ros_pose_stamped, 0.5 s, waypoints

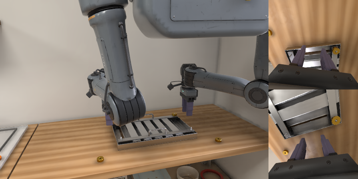R 391 -174 88, 0 0 -100, 100 -7 0, 46. L 376 216 89, 0 0 -100, 96 -27 0, 46. Base. Camera -473 260 458, 95 -18 -26, -19 -98 -3
right_pose: {position: {x: 0.3913, y: -0.1742, z: 0.0880}, orientation: {x: 0.732, y: 0.681, z: -0.003, w: 0.000}}
right_gripper: {position: 0.0458}
left_pose: {position: {x: 0.3763, y: 0.2164, z: 0.0891}, orientation: {x: -0.797, y: -0.604, z: 0.000, w: 0.003}}
left_gripper: {position: 0.0457}
base: {forward: 0.0000, left: 0.0000, turn_left: 0.000}

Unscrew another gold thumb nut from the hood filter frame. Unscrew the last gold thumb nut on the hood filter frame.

right_pose: {position: {x: 0.4571, y: -0.1469, z: 0.0876}, orientation: {x: 0.978, y: 0.209, z: -0.001, w: -0.002}}
left_pose: {position: {x: 0.4445, y: 0.1927, z: 0.0891}, orientation: {x: -0.994, y: -0.113, z: 0.000, w: 0.001}}
base: {forward: 0.0001, left: 0.0002, turn_left: 0.000}
